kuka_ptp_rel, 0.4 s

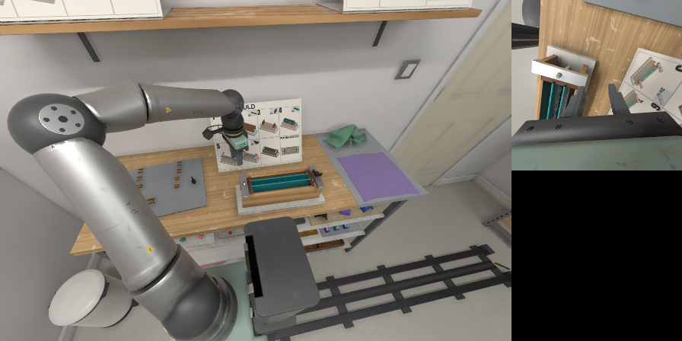R joints 50 38 -79 108 40 69 15, -96 -433 1038, 0 0 -100, 38 -92 0, 38. Torso joints 516. Base. Head -100 48. Camera -81 72 1526, -12 -66 -74, -98 17 0

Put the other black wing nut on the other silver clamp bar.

PTP_REL {A1 -6.25, A2 -1.86, A3 2.07, A4 0.17, A5 -1.90, A6 -1.49, A7 -7.13}
SET_torso({t1 -0.9})
